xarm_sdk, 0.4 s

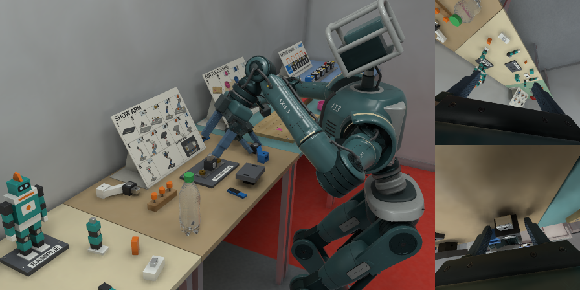R 410 -365 21, -65 27 -71, -39 -92 0, 70. L 441 443 405, 52 24 -82, -42 91 0, 110. Base. Camera 245 1434 861, 16 -89 -42, -98 -18 0
right.set_servo_cartesian([409.7, -365.1, 21.2, 179.8, 44.9, -22.8])
right.set_gripper_position(540)
left.set_servo_cartesian([441.2, 442.6, 404.8, 179.9, 34.8, -155.5])
left.set_gripper_position(850)
base.move(0.0, 0.0, 0.0)

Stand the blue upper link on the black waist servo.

right.set_servo_cartesian([409.8, -365.2, 21.3, 179.8, 44.9, -22.8])
right.set_gripper_position(198)
left.set_servo_cartesian([441.0, 442.5, 405.0, 179.9, 34.8, -155.5])
base.move(-0.1, 0.0, 0.0)
